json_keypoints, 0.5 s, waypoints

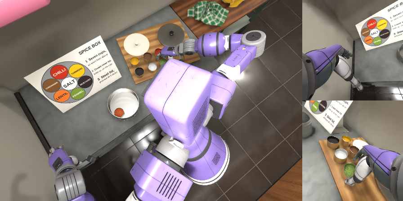R 348 -375 71, -1 16 -99, 100 6 0, 46, tips 14 5 124, 15 89 125, 6 44 74, -10 41 66. L 391 317 325, 0 0 -100, -100 0 0, 96, tips 15 12 123, 21 -106 124, 4 -106 125, -13 -107 122. Base. Camera 180 131 1060, 9 -24 -97, -84 -54 5
{"right": {"points": [349.6, -393.8, 189.3, 314.9, -377.0, 70.9, 381.2, -373.0, 70.7], "thumb": [14.4, 5.2, 124.4], "index": [14.6, 89.3, 125.2], "middle": [6.0, 43.8, 74.0], "ring": [-10.2, 40.5, 65.7]}, "left": {"points": [391.1, 317.0, 445.1, 333.1, 317.0, 325.1, 449.1, 317.0, 325.1], "thumb": [15.0, 12.0, 123.1], "index": [21.1, -105.7, 124.2], "middle": [4.0, -106.2, 125.3], "ring": [-12.6, -106.9, 121.5]}, "base": [0.0, 0.0, 0.000]}

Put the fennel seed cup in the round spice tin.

{"right": {"points": [349.5, -393.6, 168.9, 314.7, -376.7, 50.5, 381.3, -372.8, 50.3], "thumb": [14.5, 4.8, 124.4], "index": [14.6, 89.5, 125.2], "middle": [6.0, 43.8, 74.1], "ring": [-10.2, 40.5, 65.8]}}
